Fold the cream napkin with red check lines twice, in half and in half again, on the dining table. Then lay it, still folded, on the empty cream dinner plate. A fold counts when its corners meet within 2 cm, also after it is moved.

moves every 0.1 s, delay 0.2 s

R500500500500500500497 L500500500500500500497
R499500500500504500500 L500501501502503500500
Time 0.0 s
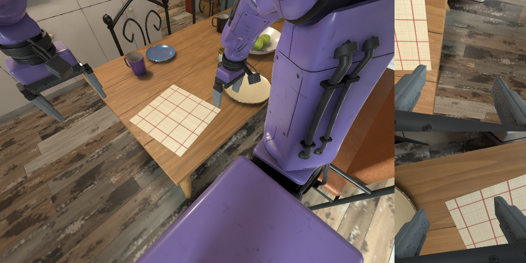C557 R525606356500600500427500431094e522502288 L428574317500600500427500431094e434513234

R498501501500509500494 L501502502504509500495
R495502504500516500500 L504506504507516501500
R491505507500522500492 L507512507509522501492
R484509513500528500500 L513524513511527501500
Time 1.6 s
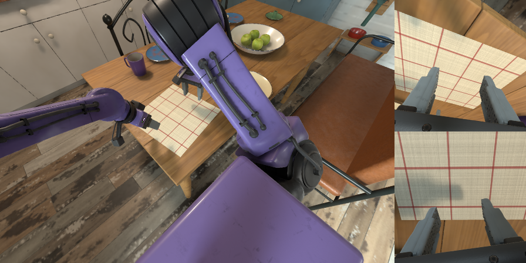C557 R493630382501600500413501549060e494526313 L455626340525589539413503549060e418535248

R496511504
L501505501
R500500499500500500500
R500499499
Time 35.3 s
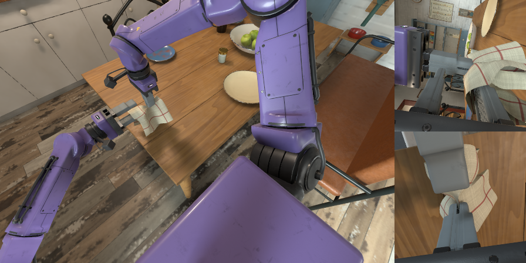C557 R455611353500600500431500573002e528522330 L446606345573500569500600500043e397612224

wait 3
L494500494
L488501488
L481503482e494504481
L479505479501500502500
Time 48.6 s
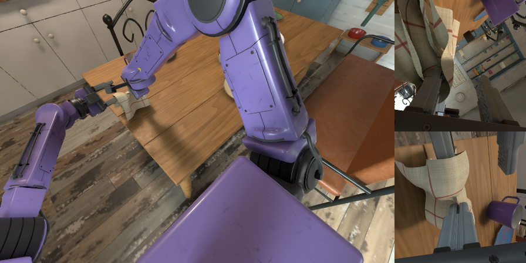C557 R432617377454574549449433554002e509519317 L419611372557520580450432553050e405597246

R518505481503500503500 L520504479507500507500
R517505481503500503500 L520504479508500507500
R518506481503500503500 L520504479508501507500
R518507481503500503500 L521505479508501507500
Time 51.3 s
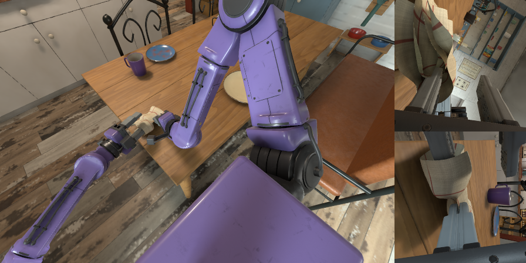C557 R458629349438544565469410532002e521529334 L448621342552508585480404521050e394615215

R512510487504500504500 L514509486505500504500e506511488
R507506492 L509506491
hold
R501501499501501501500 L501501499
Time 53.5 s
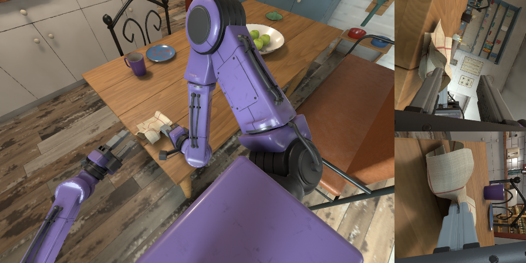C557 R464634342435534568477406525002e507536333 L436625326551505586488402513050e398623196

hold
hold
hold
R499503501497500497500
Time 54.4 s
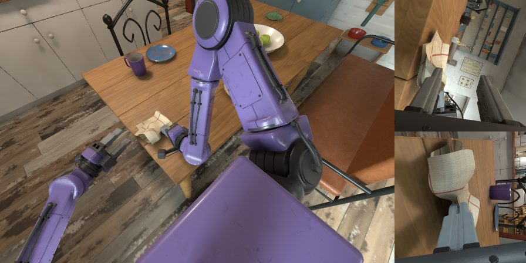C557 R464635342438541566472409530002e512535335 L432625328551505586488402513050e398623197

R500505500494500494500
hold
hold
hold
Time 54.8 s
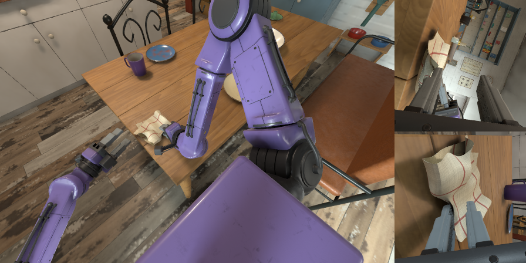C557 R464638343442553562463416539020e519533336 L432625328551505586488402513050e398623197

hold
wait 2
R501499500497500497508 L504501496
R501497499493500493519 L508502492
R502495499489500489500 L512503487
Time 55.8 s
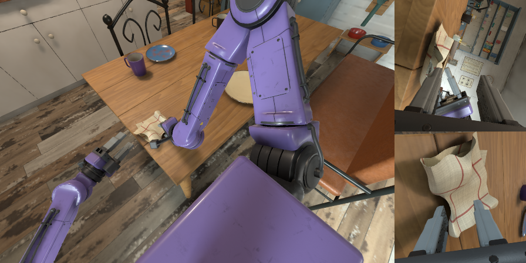C557 R464637342451569553453428550039e527527334 L436625324551505586488402513050e398623194

R504494494485500486500 L512502488
R499480496 L508501492
R493467499494501496500
R489464501495509497500e499474460 L501500499
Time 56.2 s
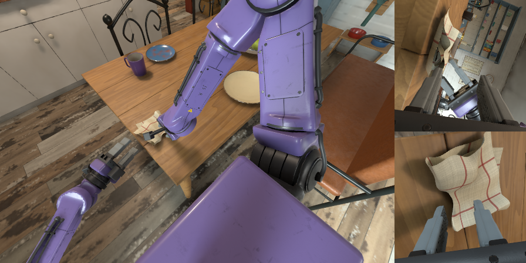C557 R466635340464585539441447561039e529518326 L440626319551505586488402513050e398623189

R487470502493518496500e496486475
R484479501490526495496
R481484501488531493500
R478488500486534493492
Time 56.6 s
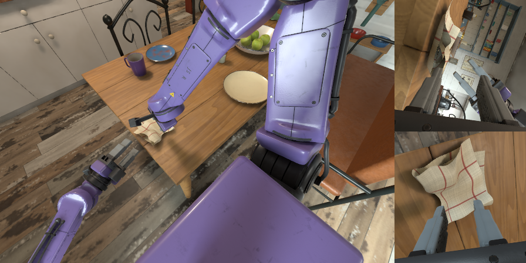C556 R461623341472589537448453572039e528509314 L441626318551505586488402513050e398623189

R475491499486536493500
R473495499486536493491
R471498499486536492500
R470501499486535493492
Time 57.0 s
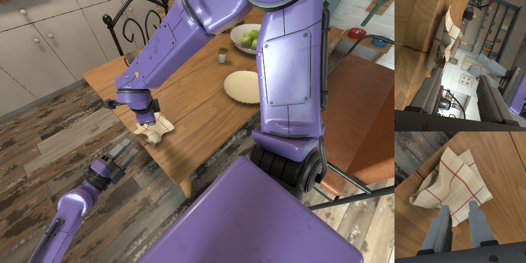C557 R454619341493595529479470593018e523512317 L441626318551505586488402513050e398623188

R470504499487535493500e459526506
R472506498487535493490e460528505
R474508498487535493500e462531505
R476511498487535493500
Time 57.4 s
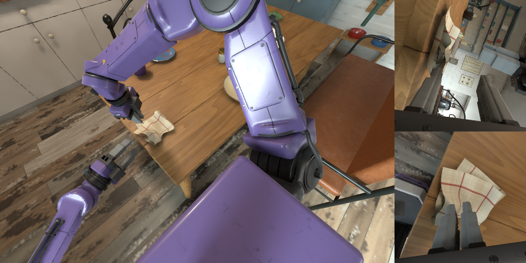C557 R443620341512599512519486597000e509521321 L441627318551505586488402513050e398623188

R479513498488534493500
R484514498489531494500
R488515498491526495500
R493513498494518497500
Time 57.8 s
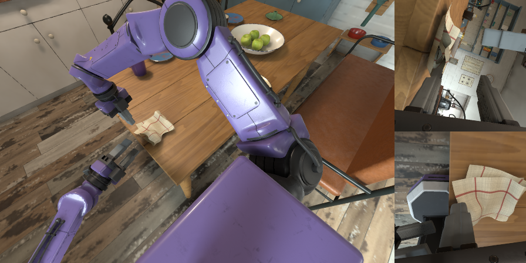C557 R435624340521597489557497582000e497532323 L441627318551505586488402513050e398623188

hold
R499503500499503500500
R500500500
R500500500500500500500
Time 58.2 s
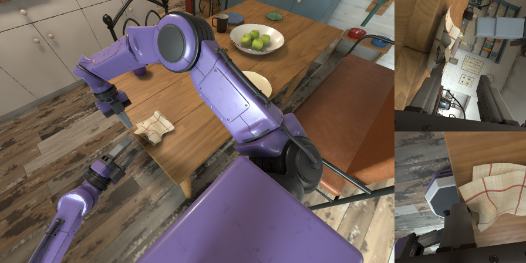C557 R433627340521595478572500569000e493540325 L441627318551505586488402513050e398623188

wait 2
R501502501504500504500
R502506502508500508500
R504513501512500512500
R506519500514500514500
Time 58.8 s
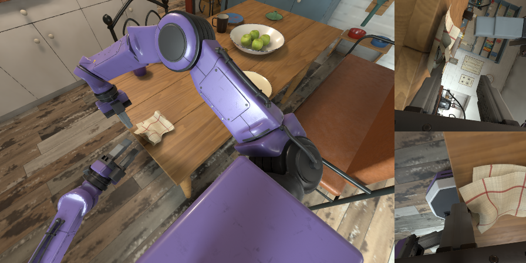C557 R433628340519596480573500569000e493540325 L441627318551505586488402513050e398623188

R507522499514500513500e514481497
R507522499511500511500e509486495
R505519499507500507500e503493496
R504516499
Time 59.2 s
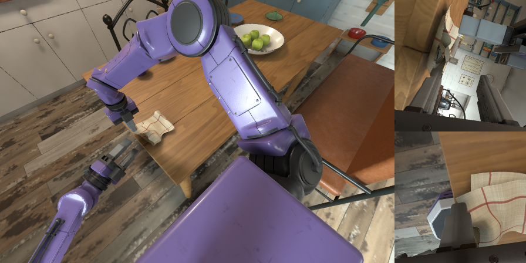C557 R435635340504600496573500569000e499533326 L441627318551505586488402513050e398623188

R503513500
R503513499
R502512499
R501511500
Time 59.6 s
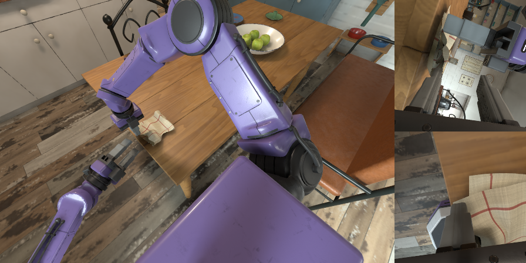C557 R436640340500600500573500569000e500532325 L441627318551505586488402513050e398623188

R498508503
R494504507
R492502510
R491502511
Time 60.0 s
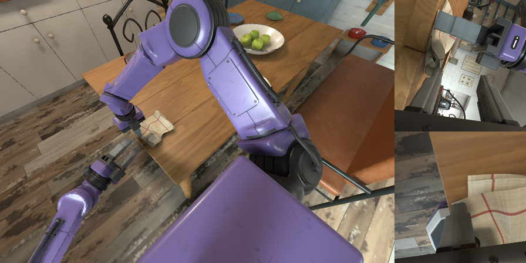C557 R436643340500600500573500569000e499534326 L441627318551505586488402513050e398623189

R491502511
R492502510
R495502507
R497502504
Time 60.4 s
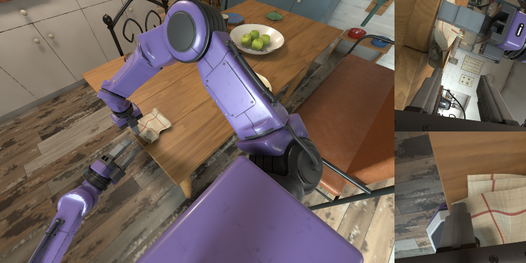C557 R433643344500600500573500569000e497537327 L441627318551505586488402513050e398623189

hold
hold
hold
R496502498
R493500496
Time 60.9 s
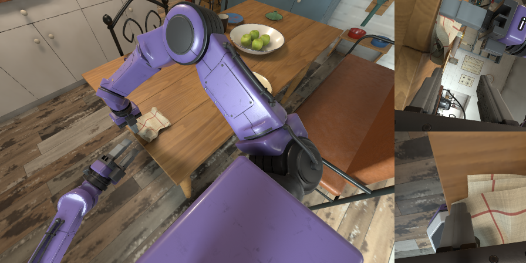C557 R432643345500600500573500569000e497538327 L441627318551505586488402513050e398623189

R494489497
R500477501
R508465509499500501500
R515461515498500502500e525478503
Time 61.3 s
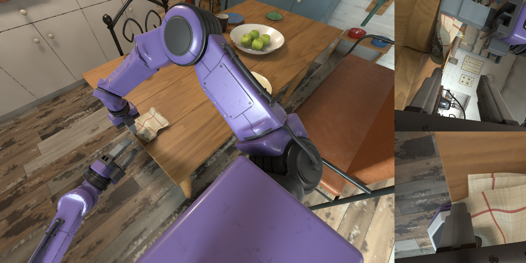C557 R431642344500600500573500569000e496538326 L441627318551505586488402513050e398623188

R521465521496500504500
R525471526494500506500
R528480530492500508500
R530487532491500508500
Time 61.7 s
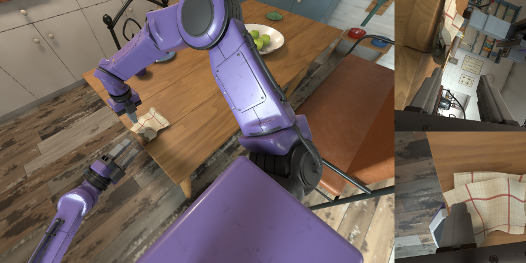C557 R436629350497600497572504569000e504531328 L441626318551505586488402513050e398623189

R532494533491500508500
R532500533492500508500
R530506532492500509500e537516520
R528513529491500509500e532521519
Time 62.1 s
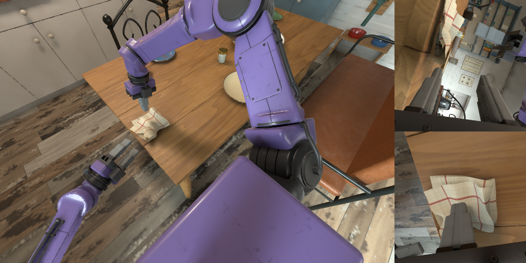C557 R446625360487598487571519568000e519531336 L441627318551505586488402513050e398623188

R522519523493500508500
R515522516495500505500
R508516508
R503508503499500501500
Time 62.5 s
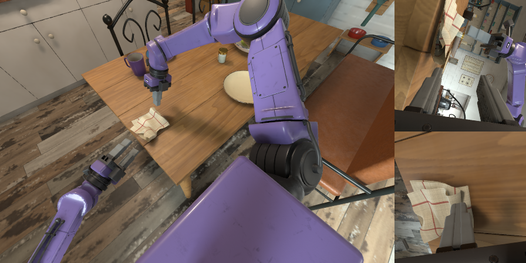C557 R455629370476595478569532565000e531538342 L441627318551505586488402513050e398623188

hold
hold
hold
R487496499504500496500
R474493497508500491500
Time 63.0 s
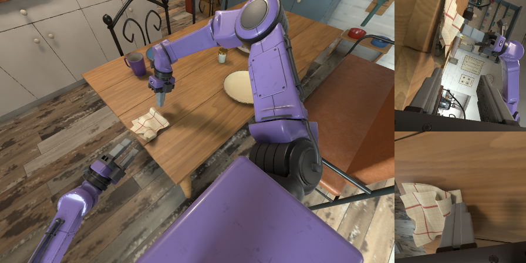C557 R457632371475594476568534565000e533542345 L441627318551505586488402513050e398623188

R461494490512500488500
R456500482513500486500
R456507476513500487500
R459512474512500488500e440501471
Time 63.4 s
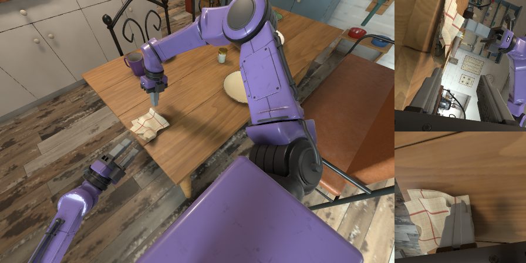C557 R450631370483597483570524567000e523539341 L441627318551505586488402513050e398623188

R467514478509500491500
R476514483506500494500
R485513489
R490513492
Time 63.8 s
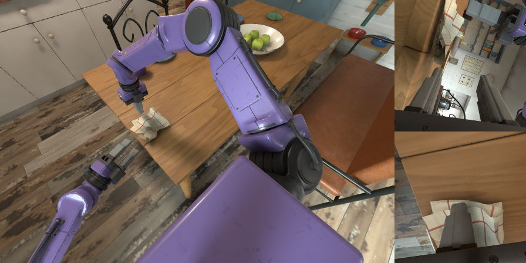C557 R435634362498600497572503569000e503539333 L441627318551505586488402513050e398623188

R492513494
R493514494
R495514496
R497514496
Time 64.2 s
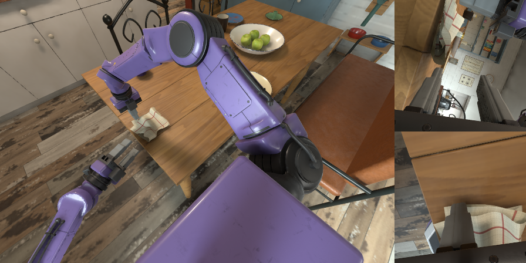C557 R431639359500600500572500569000e497542330 L441627318551505586488402513050e398623188

R496509495
R495505492
R493501490
R493501488
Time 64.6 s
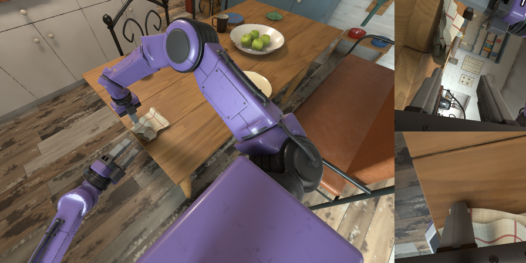C557 R429643357500600500573500569000e495545330 L441627318551505586488402513050e398623188

R492501489
R493501490
R495501493
hold
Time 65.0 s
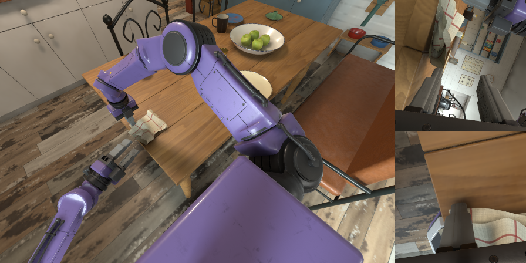C557 R427643354500600500572500569000e494545329 L441627318551505586488402513050e398623188

hold
hold
L489503500501502502493
L478507501502504504485
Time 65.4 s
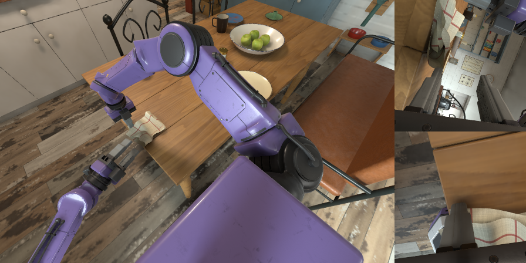C557 R425643352500600500572500569000e493545328 L441627318551505586488402513050e398623188

L469514505503505505500
L468520511504505505493
L470525517504505505500e514514523
L473527522503505505497e513512531
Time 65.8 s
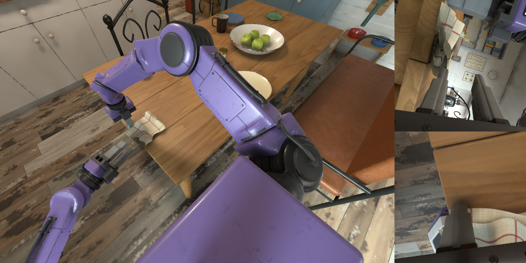C557 R425643352500600500572500569000e493545328 L434630319554505584493401511028e400625189

L478527526503505505500
L483524529503505505500
L489519530503504505500
L495512528502503504500
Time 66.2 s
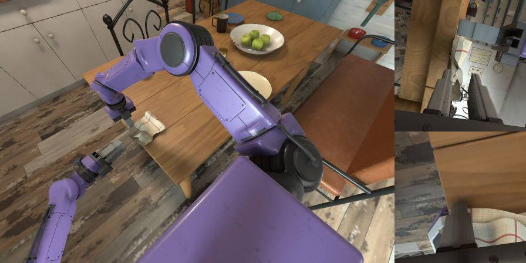C557 R425643352500600500572500569000e493545328 L425639327560504580499400506025e404629198

L499507519
hold
hold
hold
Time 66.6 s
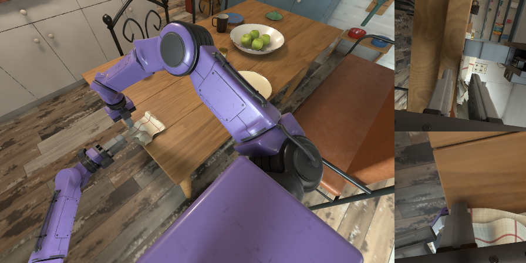C557 R425643352500600500572500569000e493545328 L423643336563505578503400504025e407628211

L503500504500500500496
L507500508500500500487
L510499511
L510500511
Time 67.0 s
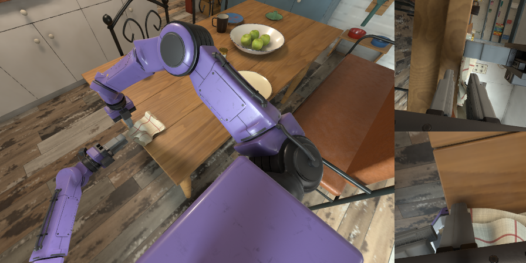C557 R425643352500600500572500569000e493545328 L423643336562505578503400504012e407628212

L507500508
hold
hold
L500500500500500500487
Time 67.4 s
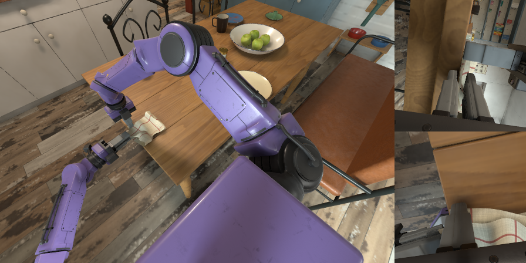C557 R425643352500600500572500569000e493545328 L426643340562505578503400504012e408628215

hold
hold
R501502500
hold
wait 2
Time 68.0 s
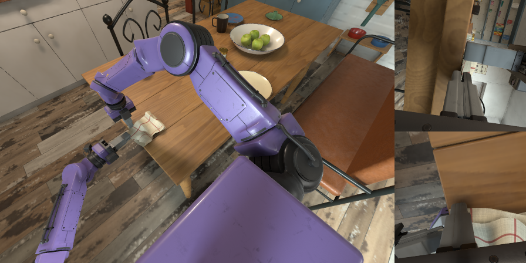C557 R425643352500600500572500569000e493545328 L426643340562505578503400504002e408628215

R500502499 L498499503
R499502498 L496499505
R499502497 L495499508
R499502496 L495500508
R499502496 L495499508
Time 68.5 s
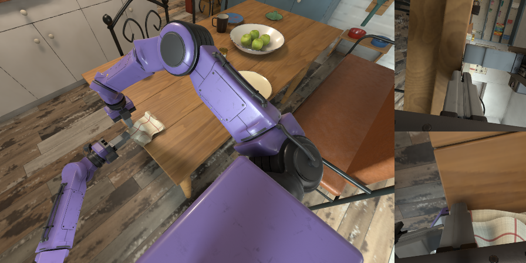C557 R425643352500600500573500569000e493545328 L426643341563505578503400504002e408628216

R499502495 L495499508
R499502495 L496499508
R499502495500500500500 L496499508
hold
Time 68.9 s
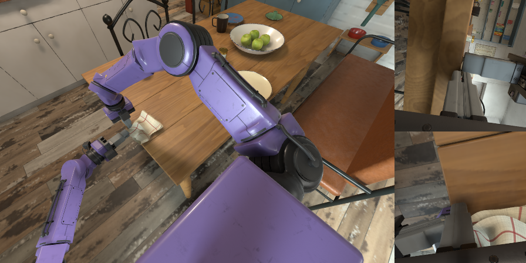C557 R424643351500600500573500569000e493545328 L424643343563505578503400504002e408626220

hold
hold
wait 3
R500490502
R500477506e503489497
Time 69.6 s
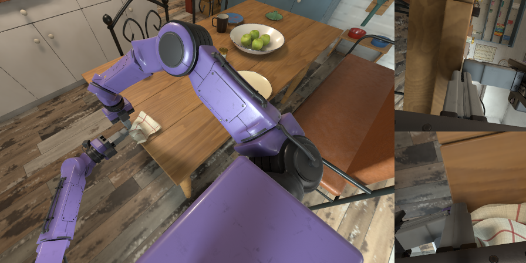C557 R424643350500600500573500569000e492544327 L423643345563506578504400504002e409625222

R502463514 L500500501
R507457520499500501500 L500501500499500500512
R514459525496500504500
R519464529493500507510 L500500499
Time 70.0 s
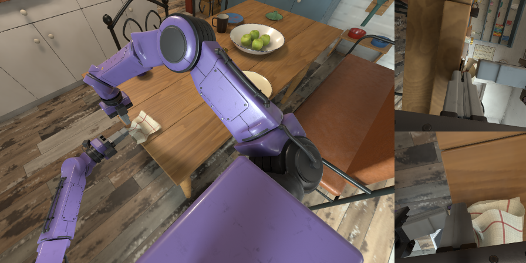C557 R425635353500600500573500569000e494542327 L423643345562505578503400504002e409626222

R524472530489500511506 L497499495
R527479530487500513508 L494496491
R530486530485500515500 L490485488e492501486
R532491529485500515508 L490473488500500501504
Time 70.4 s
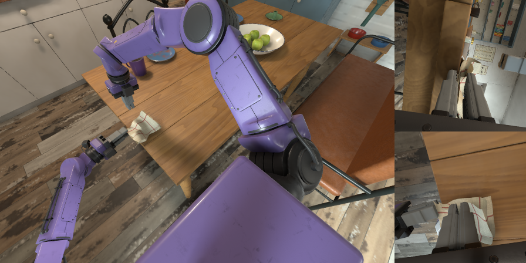C557 R431623362490599491572513568002e504537332 L423643344562506578503400504014e408625222

R534496529485500515500e546517524 L493465491495501505500
R536500528485500515505e543521521 L497463495490502509506
R535505526485500516500e540524518 L501466499486503512500
R535509523485500516504 L505469502484504514507
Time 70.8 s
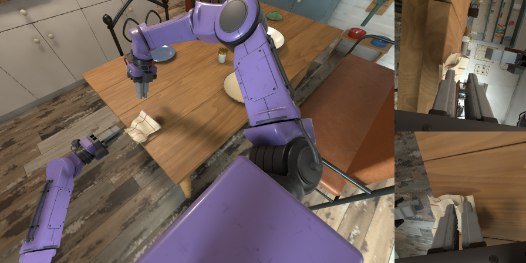C557 R442620373473593474567538564016e522541342 L420634341562510577507400508024e404624216

R532513518486500515500 L508472505484504515500
R530515514486500514500 L511475507483504515506
R525517509489500512500 L513479509483503515500
R521518506492500508500 L516483510483503515507
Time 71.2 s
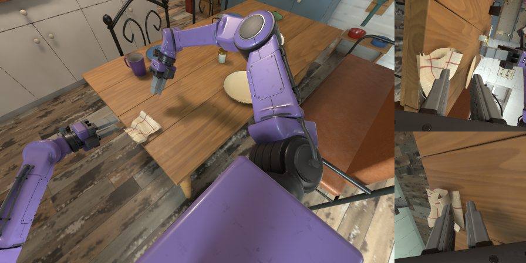C557 R454623380456580458558561555020e535550348 L421623341562534571524406525037e392610218

R513513503496500504500 L517488513483504516500e503462535
R507507501498500502500 L518494514483504516500e510464539
L519500516483504515500
L520505516484503514500
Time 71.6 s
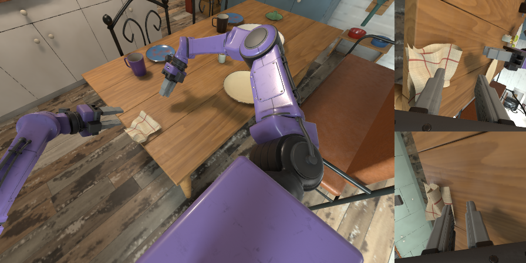C557 R461628382449571452551570549020e540558350 L427618345556559559541419541044e389595228

L519510516488502512500
L517513515491501509500
L511510510
L506505505498500502500
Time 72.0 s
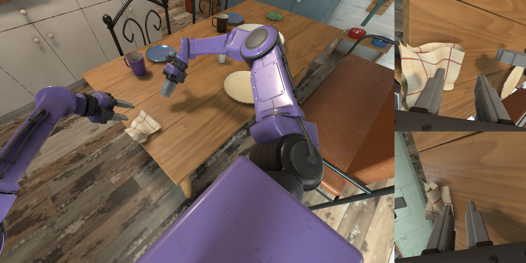C557 R461629382448570451551571549020e541558350 L434620351547576545555435553044e396584242

hold
hold
hold
R497496497497508495505e508500500 L498498498496492497503
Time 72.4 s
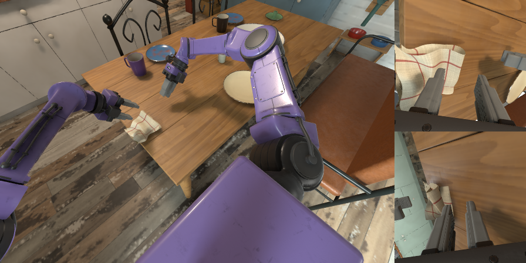C557 R461629382448571451551571549020e541558350 L436622353545579542557439554044e400582247

R493491494494516489512e511496499 L496496497491483494506
R490487490491524484500e510487497 L495495495486474490500
R488485487489528482506 L496495493484470489503
R487486485488530481500 L496496492483468488500e495489498
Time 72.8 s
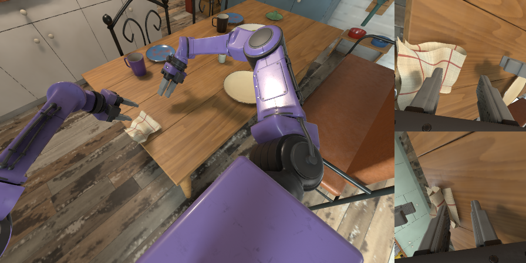C557 R460627381449572454561569539032e543558350 L435621352543580543547440564050e400581246

R486488483488531481507 L497497492482467488500
R486490482488531480500e498480494 L498498493482467488500
R487491480488531480507e495481494 L499500493482467488505
R487492479488531480500 L500501492482467488500
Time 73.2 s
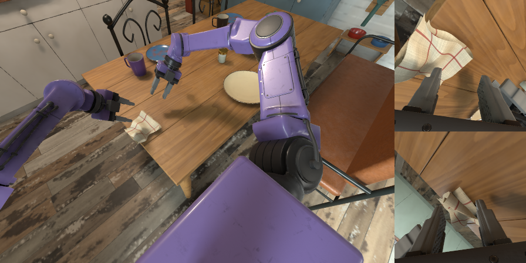C557 R455623376450578462583555504045e544551348 L434620350538583541509452587053e398577245

R487493479488530480507 L500503492482467488500
R487495478488530480500e483480492 L501505492482467488500
R487497478488531480506e483484492 L501507492482468488500
R488500478488531481500 L503512492483469489500
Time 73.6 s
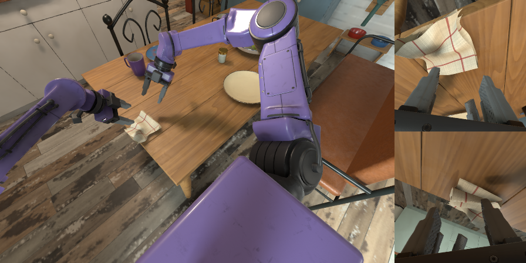C557 R451620369457584467588532465059e541544346 L434620347534586537468473591058e397572245

R488502477489529482500 L503517492484472490503
R486506471491521486500e481491494 L504524492490481493500e500506500
R484513466495512492500e486499498 L504530493e498513499
R486523468498505497500e492509504 L503532494e498516498
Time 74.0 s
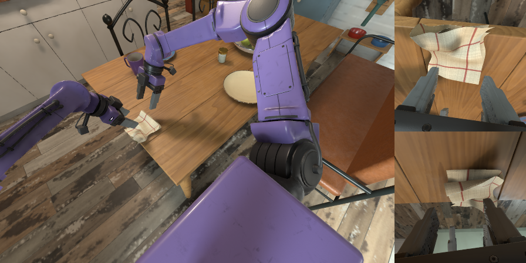C557 R446620361465588469574506433065e535538343 L435624345533589532435497576061e398568245

R492530474e497509504 L502528497e500513500
R498530485e496513506 L501523498e501511500
R502526494 L501522498e501512502
R504522500 L500519499
